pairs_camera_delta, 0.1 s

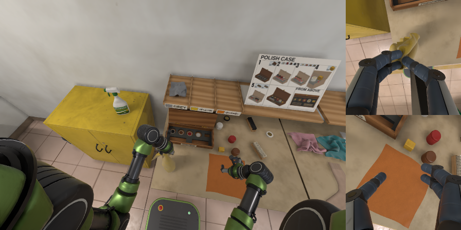R 345 297 841, 6 2 100, 89 -46 -4, 65, tips 0 -42 145, 12 41 147, -12 41 147. L -42 201 767, -1 43 90, 92 36 -16, 0, tips 0 6 143, 12 -11 145, -12 -10 145. Base. Camera 1811, 0 -60 -80

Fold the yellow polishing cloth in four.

R: position x=-28 y=-17 z=-5 rotation rx=+3.4 ry=-0.6 rz=+3.3 grip=+1 thumb thumb_x=+0 thumb_y=-1 thumb_z=+0 index index_x=+0 index_y=+0 index_z=+0 middle middle_x=+0 middle_y=+0 middle_z=+0 | L: position x=+9 y=-14 z=+0 rotation rx=+5.9 ry=+3.9 rz=+7.0 thumb thumb_x=+0 thumb_y=-3 thumb_z=-1 index index_x=+0 index_y=+2 index_z=-1 middle middle_x=+0 middle_y=+2 middle_z=-1 | base forward=+0 left=+0 turn_left=+0.0
